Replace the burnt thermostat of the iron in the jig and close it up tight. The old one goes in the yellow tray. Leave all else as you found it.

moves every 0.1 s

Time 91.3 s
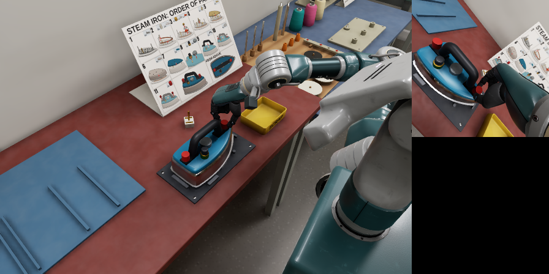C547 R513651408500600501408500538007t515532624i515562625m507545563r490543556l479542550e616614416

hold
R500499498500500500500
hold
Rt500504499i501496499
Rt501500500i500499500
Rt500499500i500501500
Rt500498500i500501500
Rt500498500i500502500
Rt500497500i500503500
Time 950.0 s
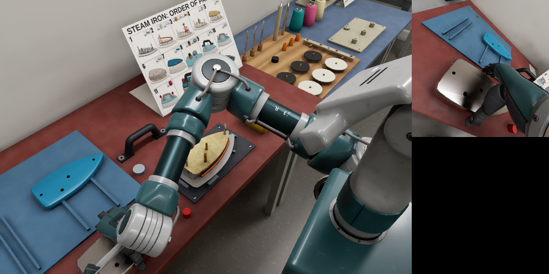C547 R453667324500600500425500566096t515480619i521612620m504613621r488613618l472610599e505598381

Ri500495503m500495503r500496503l500494504
Rt500502501m500495503r500496503l500493505
Rt500504502i500495503m500495503r500495503
Rt500505503i500495503m500495502r500494501
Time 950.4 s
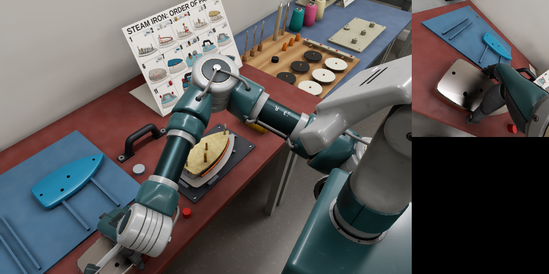C547 R453667324500600500425500566096t515484621i521608623m504607625r488608621l472601604e505598381

Rt500505503i500498501m500495501r500493501l500496502
Rt500502501i500499500m500495500r500495500l500496502
Rt501500500m500496500r500495500l500495502
Rt501506502i500496501m499500500r500498500l500503499
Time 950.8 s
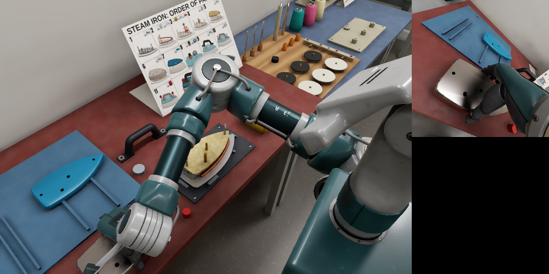C547 R453667324500600500425500566096t515483621i521608623m504603625r488601622l473594607e505598381

Rt500516505i500493503m500498501
Rt500526506i500489504m500496501r500498500
Rt500527505i500487504m500493500r500496501
Ri500485504m500493500
hold
